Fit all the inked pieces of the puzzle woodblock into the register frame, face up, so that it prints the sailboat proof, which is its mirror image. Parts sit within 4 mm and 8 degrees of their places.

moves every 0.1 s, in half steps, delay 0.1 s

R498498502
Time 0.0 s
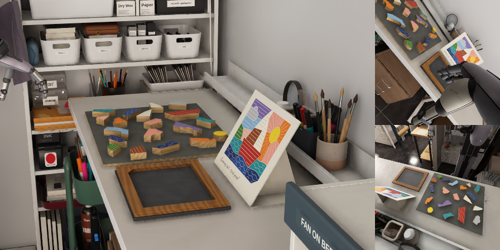C519 R398609620500600500593500536081t513490603i518589604m503590605r489590602e365540677

hold
Ri501500500r500491501
Rm501500500r500464495
Ri502500500m502500500r502447472
Rr502458456
Rr502482465
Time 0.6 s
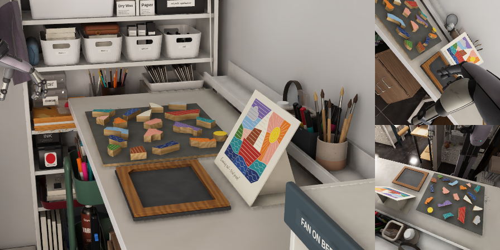C519 R398609620500600500593500536081t513490603i519589604m504590605r489551595e365540677

Rr501497483
Rr500499494
Rr500500495
R500504502
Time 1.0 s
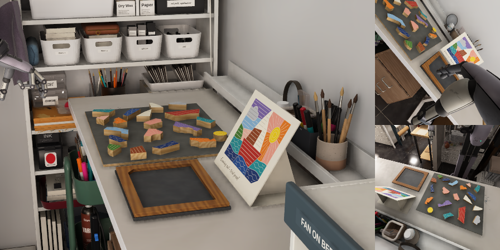C519 R398609620500600500593500536081t513489603i520589604m505590605r492533559e365540677

R500518502e500518500
R498536502e500536500
R498554502e502552498
R498562502e504556497
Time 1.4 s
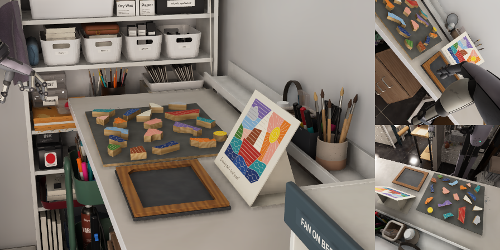C519 R398611620500600500593500536081t513489603i520589604m505590605r491533555e366543677

R498560502e504556497
R498556502e502554498
R500554502e500554498
R500546502e498554500
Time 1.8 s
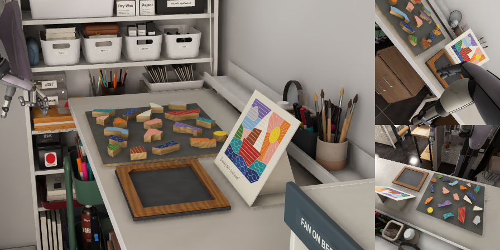C519 R398621620500600500593500536081t513489603i520589604m505590605r492533555e366552676

R500530502e496542503
hold
R498502502
hold
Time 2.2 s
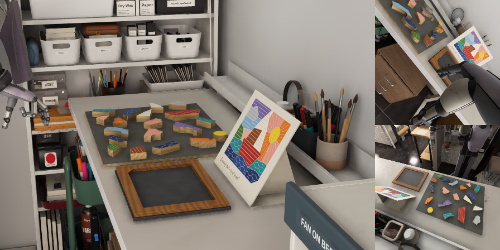C519 R398627620500600500593500536081t513489603i520589604m505590605r492533555e366559677

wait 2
R500500502
R506504501496500501500
R514508500492500501500e502502502
R526514498488500502500e503502504
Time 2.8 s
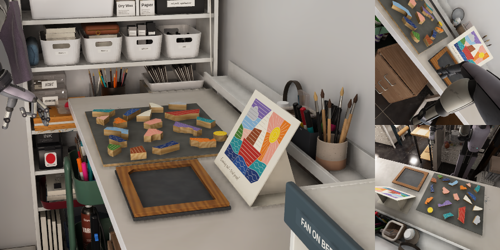C519 R398627620500600500593500536081t513489603i520589604m505590605r492533555e366559677

R538518499484500502500e503504506
R551524501480500503500e505506509
R563530503476502503500e506508513
R576532507470502502500e506508515
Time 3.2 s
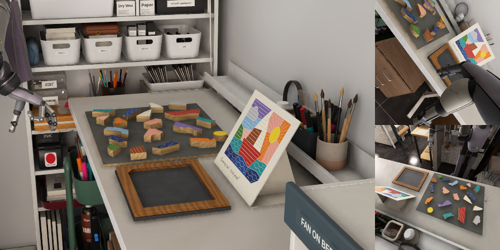C519 R403630619498600492593504536081t513489603i520589604m505590605r492533555e366560678

R587536512465502499500e507510519
R596536521463502497500e507510521
R606536531463502493500e508512525
R611534545460504490500e506512527
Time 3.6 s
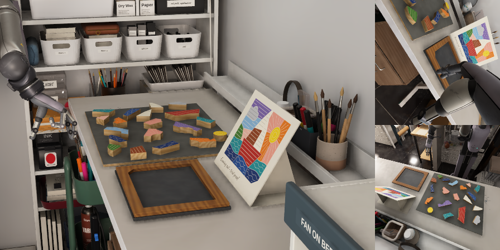C519 R417636619497597475594511533081t513489603i520589604m505590605r492533555e367561681

R616532560460504486500e506514529
R614530579461506481500e505514532
R611528597463508479500e503516534
R603524615464510475500e503516534
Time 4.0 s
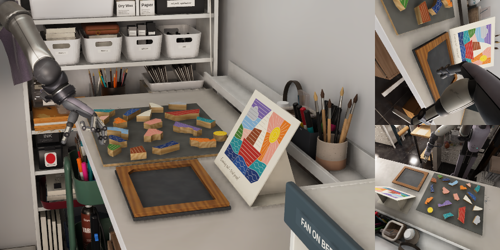C519 R436642627502589454595513528081t513489603i520589604m505590605r492533555e369564686

R592520632468510472500e501516534
R578518648471512470500e503516532
R563518661477514469500e506518527
R549518673485518468500e511522521
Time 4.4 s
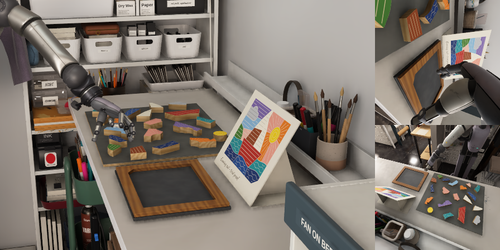C519 R452646645511578438598504521081t513489603i520589604m505590605r492533555e369567692

R532522679497524468500e519528518
R514526686510530472500e527534508
R498524686523536477500e534536499
R486520682536540481500e539538492
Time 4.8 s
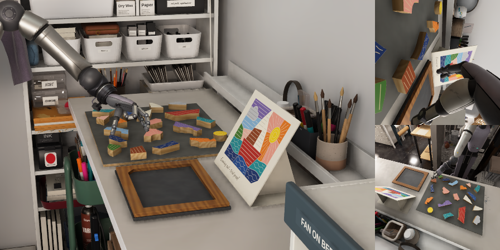C519 R459649674516573433599487509081t513489603i520589604m505590605r492533555e372571694

R474510673544542486500e539538488
R467500662551544487500e535538491
R461488649553544488500e531536493
R459478635553544490500e526534496
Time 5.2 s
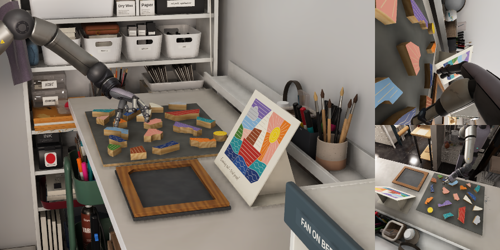C519 R456653703509585448596479483081t513489603i520589604m505590605r492533555e378577693

R458470619551544491500e522530497
R460466603548542493500e518528499
R462462584544542496500e516526500
R465464566538540499500e512522498
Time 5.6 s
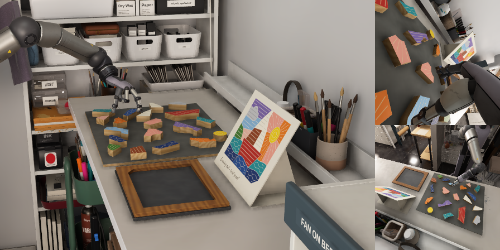C519 R450649725505596473587483454081t513489603i520589604m505590605r492533555e382582693

R469464551532536499500e512520498
R475468538526532500500e510518499
R480472527523528503500e508514499
R483478521518522501500e506510499
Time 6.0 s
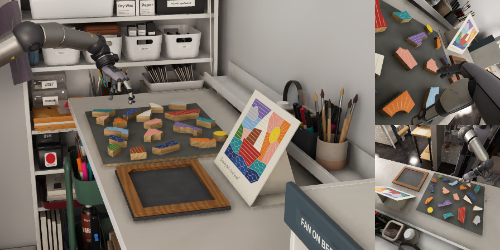C519 R445644735502600491575493434081t513489603i520589604m505590605r492533555e384586692

R488484514512516502500
hold
hold
hold
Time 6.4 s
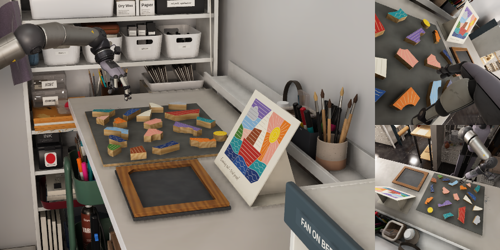C519 R443641738500600499568500427081t513489603i520589604m505590605r492533555e384587693

R496498501
hold
hold
hold
R498498500
hold
R496496501
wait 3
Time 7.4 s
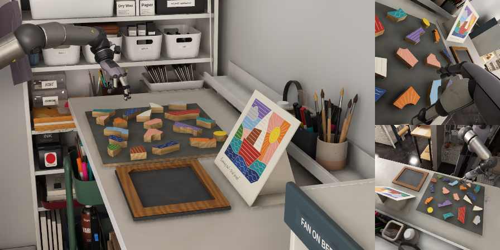C519 R443641738500600500568500426081t513489603i520589604m505590605r492533555e384587693

R498526500t500502501i500496501m500498500
R496552501502500500500t500510501i500492501m500489500
R496552501t500511501m500488500
Rt500506500i500495500m500495500
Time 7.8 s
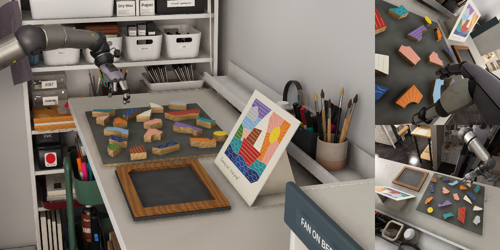C519 R443645738500600500568500426074t513496605i520582605m505583605r492533555e385588693

Rt500504500i500496500m500496500
Rt500504500i500498500
Rt500516500i500493500m500491499r500501498
Rt500505500i500498500m500498500r500501500
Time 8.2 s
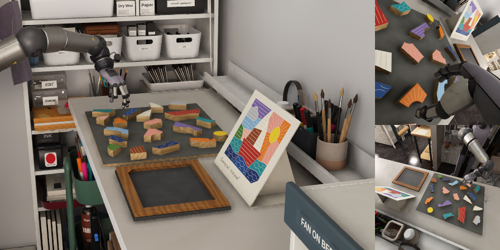C519 R442648738500600500568500426062t513503604i520578605m505577605r491533555e385589692

R500504500t500497500m500501500r500500501
R502512500
R502530498
R500552500m500501500e510526503
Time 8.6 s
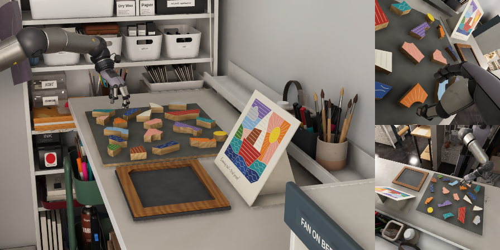C519 R443649738500600501568501426059t513504605i520576605m505576605r492534556e386589692

R498562500e512532502
R498558500
R498546500
R498536500
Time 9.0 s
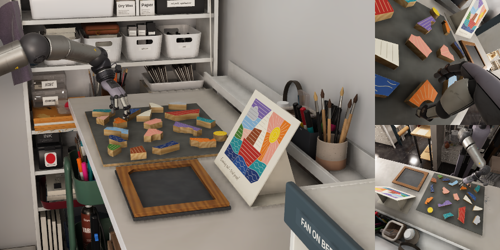C519 R443659738500600501568501426061t513503605i520576605m505576605r492534556e387594693

R498526500
R498518500
R498510500
hold
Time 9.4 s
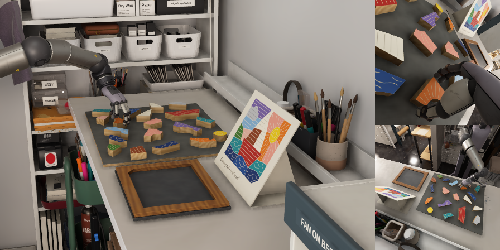C519 R443663738500600501568500426061t513503605i520576605m505576605r492534556e388596694

hold
hold
Rt500503500i500496500m500496500
R498500500t500504500m500495500
Rt500504500i500496500m500495500
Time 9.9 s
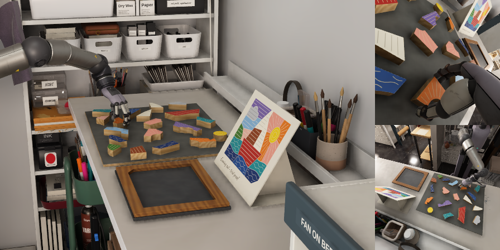C519 R443664738500600501568500426057t513504605i520574605m505574605r492534556e388596694

Rt500504500i500495500m500495500
Rt500504500i500495500m500495500
Rt500499500i500501500m500495500
Rt500501500i500499500m500499500
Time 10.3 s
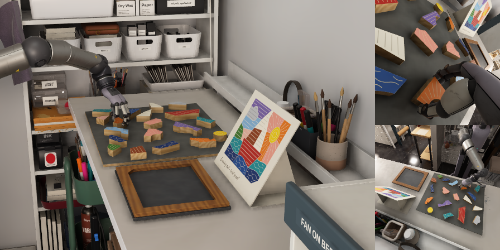C519 R443664738500600501568500426050t513507605i520570605m505569605r492534556e388596694

Rt500506500i500497500m500499500r500500499
Rt500512499i500495499m500497499r500500497
Rt500513499i500495500m500495499
Rr500500498
Rt501512499i499493500m500493499r500500498
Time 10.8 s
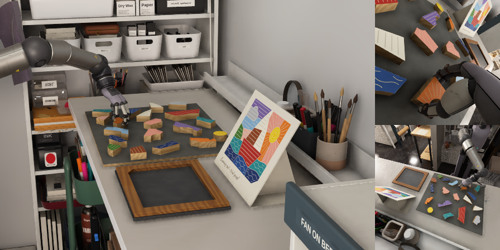C519 R443664738500600501568500426048t512508604i520570605m505569605r492534553e388596694

R496496501r500500498
R496488501r500500498
R498474498
R499462494500498500500m500494499r500500498
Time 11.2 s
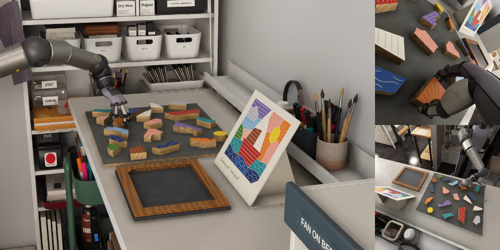C519 R443664738500600501568500426048t513508604i520570606m505568605r492534551e388596694

R502454484500492500500
R506452457500480500500
R514450425500466498500r500501498e506444402
R520460388500450500500e506442358
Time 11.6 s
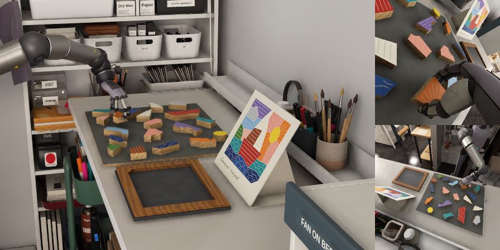C519 R444657735500600500571500429048t513508604i520570606m505568605r492534549e388591690

R524474359500436500500e499454322
R526486341500428500500e488472304
R525494335500422500500r500501499e473494298
R525498333500422500500e459518300
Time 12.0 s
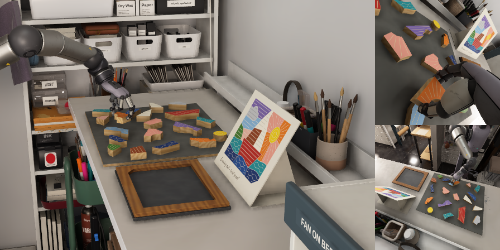C519 R448652715500600500589500455048t513508604i520570606m505568605r492535547e388583664

R525500333500420500500e446540310
R525500333500422500500e437558327
R527500335500422500500e434572350
R527502347500428498500e441576383
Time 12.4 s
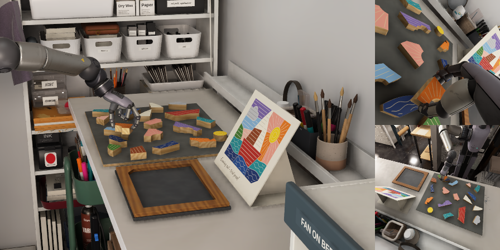C519 R453652687499600501600501497048t513508604i520570606m505568605r492536547e380588633

R525504363500436498500e451572414
R519508394497450496500
R512510426498464498500
R506508459498478498500
